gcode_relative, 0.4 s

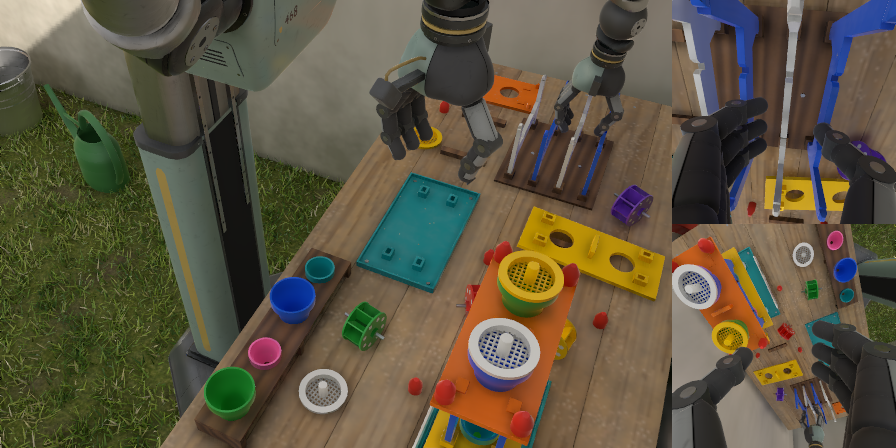R 406 -224 473, 0 1 -100, -94 33 0, 58, tips 0 -40 145, 23 35 147, 0 35 147, -23 35 147. L 521 395 116, -6 0 -100, 100 -1 -6, 45, tips 0 39 145, 23 -24 147, 0 -24 147, -23 -24 147. Base. Camera 553 -768 943, -31 62 -72, 90 43 -1

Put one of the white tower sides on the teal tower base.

T1 G91 G1 X-4.9 Y-20.4 Z0.6 A0.3 B0.3 C4.9 S52.2
T1 M100 (thumb) 0.0 5.4 -0.6
T1 M100 (index) 0.0 -0.3 -0.4
T1 M100 (middle) 0.0 -0.3 -0.4
T1 M100 (ring) 0.0 -0.3 -0.4
T2 G91 G1 X-0.5 Y0.1 Z-1.6 A0.0 B0.0 C0.0 S30.3
T2 M100 (thumb) 0.0 -4.6 -0.9
T2 M100 (index) 0.0 2.6 0.0
T2 M100 (middle) 0.0 2.6 0.0
T2 M100 (ring) 0.0 2.6 0.0
